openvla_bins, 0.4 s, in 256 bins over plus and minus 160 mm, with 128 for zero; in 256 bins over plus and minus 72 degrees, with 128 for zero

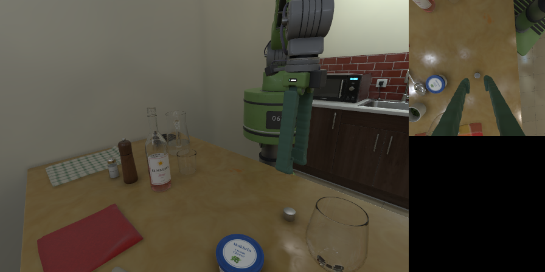R 224 63 511, 4 94 33, 77 -24 58, 48. Camera 1320, -4 -95 -32

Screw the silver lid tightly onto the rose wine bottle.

134 183 143 128 114 123 87
